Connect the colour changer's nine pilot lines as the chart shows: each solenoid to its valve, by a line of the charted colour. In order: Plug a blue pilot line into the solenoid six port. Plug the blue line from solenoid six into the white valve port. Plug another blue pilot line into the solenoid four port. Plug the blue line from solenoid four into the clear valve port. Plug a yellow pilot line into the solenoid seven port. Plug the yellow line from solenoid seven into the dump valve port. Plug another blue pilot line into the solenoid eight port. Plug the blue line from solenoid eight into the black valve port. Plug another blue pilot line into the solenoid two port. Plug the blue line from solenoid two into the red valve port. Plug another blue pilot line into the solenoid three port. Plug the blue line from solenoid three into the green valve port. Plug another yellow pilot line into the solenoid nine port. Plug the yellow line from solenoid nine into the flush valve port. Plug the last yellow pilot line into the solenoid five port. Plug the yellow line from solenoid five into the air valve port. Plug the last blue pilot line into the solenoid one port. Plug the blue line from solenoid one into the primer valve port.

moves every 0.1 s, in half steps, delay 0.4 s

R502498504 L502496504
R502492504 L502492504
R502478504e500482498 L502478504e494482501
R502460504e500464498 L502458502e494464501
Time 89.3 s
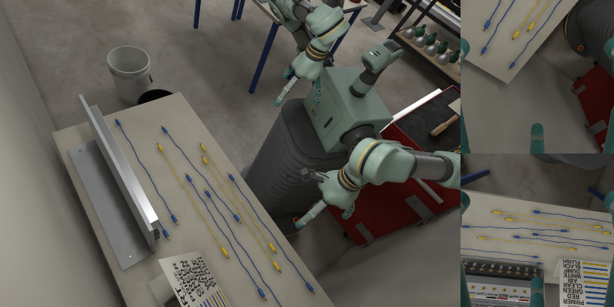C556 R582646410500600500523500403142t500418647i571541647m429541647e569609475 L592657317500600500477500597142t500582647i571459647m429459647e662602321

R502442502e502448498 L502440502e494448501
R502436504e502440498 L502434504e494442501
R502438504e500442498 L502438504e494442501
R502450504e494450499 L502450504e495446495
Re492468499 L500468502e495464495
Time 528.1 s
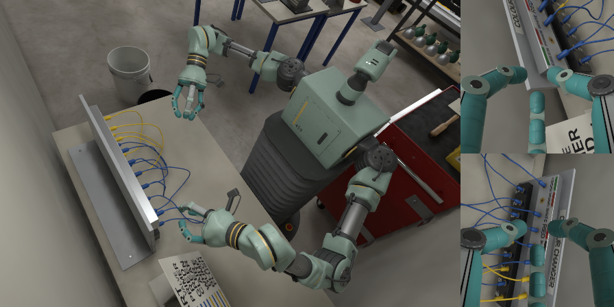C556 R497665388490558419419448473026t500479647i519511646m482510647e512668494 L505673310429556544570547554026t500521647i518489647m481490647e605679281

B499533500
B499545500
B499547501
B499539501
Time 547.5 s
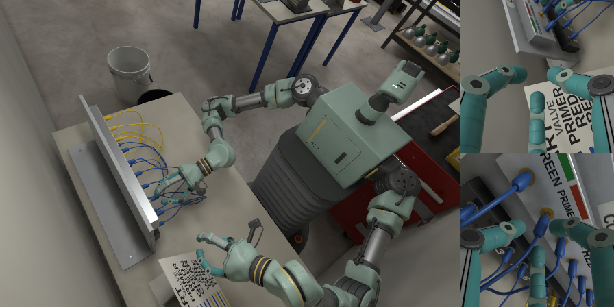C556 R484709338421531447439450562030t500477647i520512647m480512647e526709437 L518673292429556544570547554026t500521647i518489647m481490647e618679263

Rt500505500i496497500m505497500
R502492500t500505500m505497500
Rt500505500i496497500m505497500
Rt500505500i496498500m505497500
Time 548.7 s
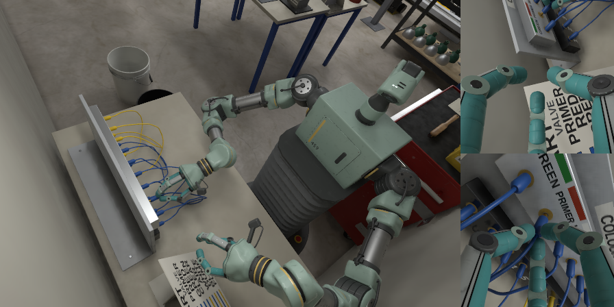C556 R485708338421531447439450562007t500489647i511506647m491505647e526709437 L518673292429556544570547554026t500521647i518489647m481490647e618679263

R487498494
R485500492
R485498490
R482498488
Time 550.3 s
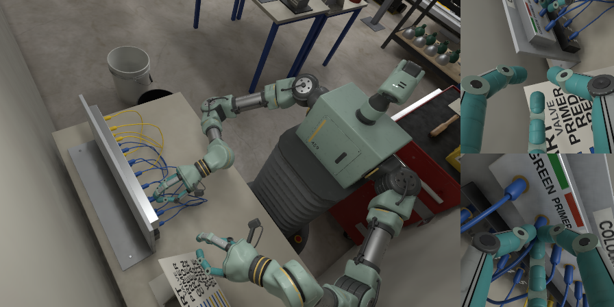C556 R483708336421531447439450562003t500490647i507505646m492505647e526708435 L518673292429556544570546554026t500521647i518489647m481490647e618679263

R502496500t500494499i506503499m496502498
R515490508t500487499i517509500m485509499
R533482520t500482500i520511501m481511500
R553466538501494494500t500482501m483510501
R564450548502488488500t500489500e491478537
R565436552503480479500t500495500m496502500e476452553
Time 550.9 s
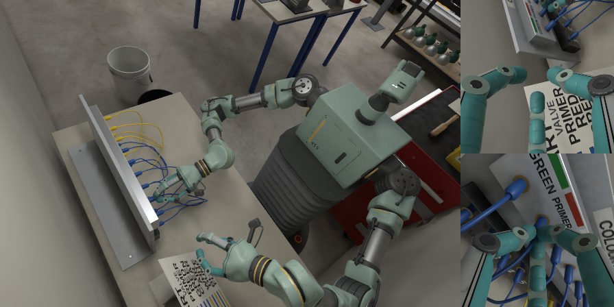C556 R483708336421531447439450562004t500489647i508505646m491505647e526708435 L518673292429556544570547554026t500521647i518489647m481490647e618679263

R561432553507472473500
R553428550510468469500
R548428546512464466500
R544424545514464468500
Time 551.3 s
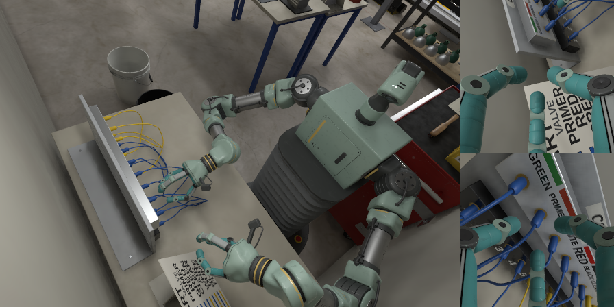C556 R489704340423533445437451560045t500469647i526515647m473516647e526708438 L518673291429556544570547554026t500521647i518489647m481490647e618679263

R544422545516464468500
R542418543518464470500
R540418543520464469500
R538418544521464471500
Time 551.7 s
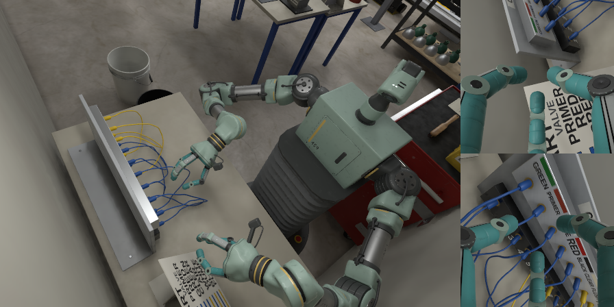C556 R499693349441548435419461544048t500468647i527516647m472516647e520692450 L518673292429556544570547554026t500521647i518489647m481490647e618679263

R538422544519468475500
R535430540516476482500
R532440534511484489500
R523460523
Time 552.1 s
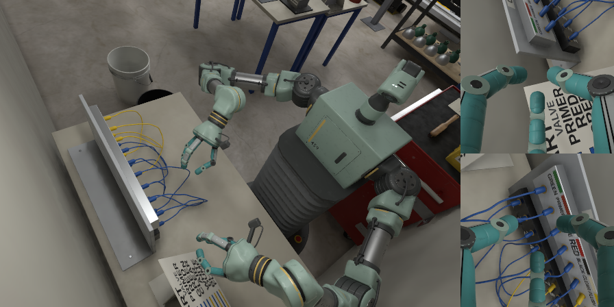C556 R505683355460561432408470527048t500468647i527516647m472516647e517679456 L518673292429556544570547554026t500521647i518489647m481490647e618679263

R514476512
R507490505502498498500
hold
hold
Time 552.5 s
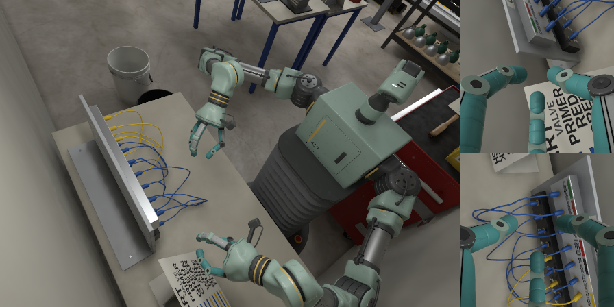C556 R510672361478571433403479511048t500468647i527516647m472516647e517666460 L518673292429556544570547554026t500521647i518489647m481490647e618679263

hold
hold
hold
hold
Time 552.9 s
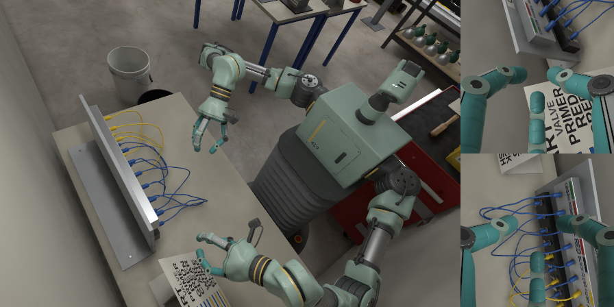C556 R512669363480572434402481509048t500468647i527516647m472516647e517664461 L518673292429556544570547554026t500521647i518489647m481490647e618679263

hold
hold
hold
hold
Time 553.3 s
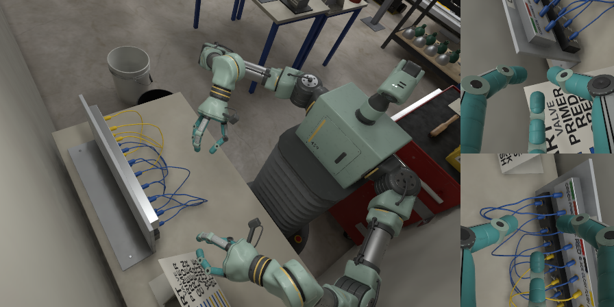C556 R512669363480572434402481509048t500468647i527516647m472516647e517664461 L518673292429556544570547554026t500521647i518489647m481490647e618679263

hold
hold
hold
hold
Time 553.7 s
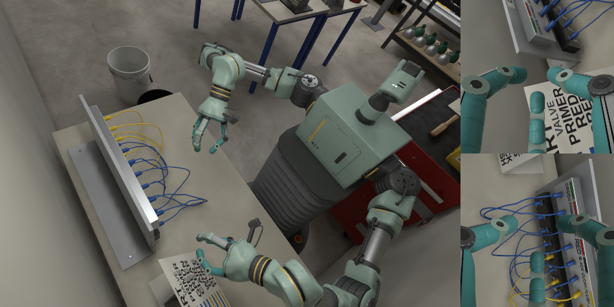C556 R512669363480572434402481509048t500468647i527516647m472516647e517664461 L518673292429556544570547554026t500521647i518489647m481490647e618679263

done
